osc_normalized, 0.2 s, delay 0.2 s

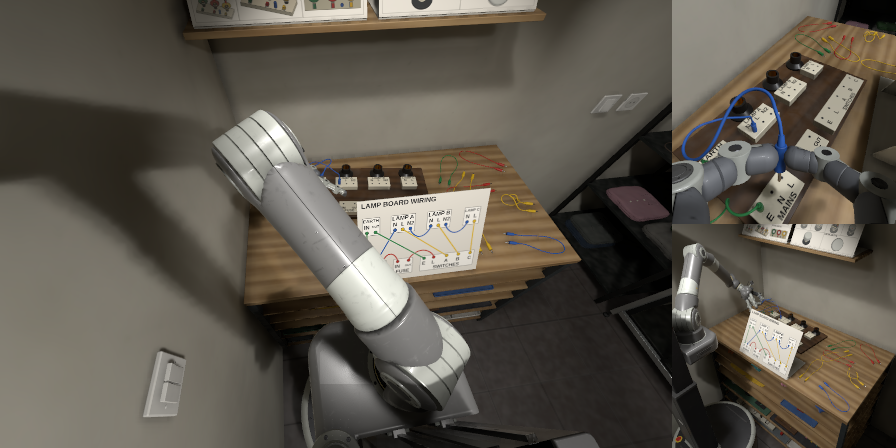R 680 87 204, 35 -76 -55, -91 -41 -1, 4, tips 0 -17 158, 30 126 156, 0 10 160, -30 126 156. Base. Head -9 55. Camera 11 145 875, 56 -9 -82, -16 -99 0

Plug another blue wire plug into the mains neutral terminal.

[0.001, -0.040, -0.205, -0.087, -0.024, -0.247, 1.00, 0.000, 0.000, 0.000, 0.000, 0.000, 0.000, 0.000, 0.000, 0.000, 0.000, 0.000, 0.000, 0.000, 0.000, 0.000, 0.000, 0.000]
